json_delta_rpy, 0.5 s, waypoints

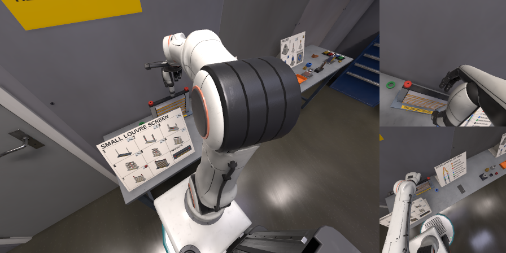R 589 -150 308, 0 0 -100, 96 -28 0, 71, tips 21 20 176, 34 112 178, 9 112 178, -14 57 94, -31 56 84. Base. Head -34 52. Camera 3 114 778, 51 -34 -79, -56 -83 0

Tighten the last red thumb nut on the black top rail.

{"arm": {"position": {"x": -37.5, "y": -83.2, "z": 8.7}, "rotation": {"roll": -0.2, "pitch": 0.2, "yaw": 16.9}, "thumb": {"thumb_x": 0.0, "thumb_y": 0.1, "thumb_z": 0.0}, "middle": {"middle_x": 0.1, "middle_y": 0.2, "middle_z": -0.1}, "ring": {"ring_x": 0.0, "ring_y": 0.0, "ring_z": -0.5}, "little": {"little_x": 0.3, "little_y": 0.0, "little_z": 0.1}}}
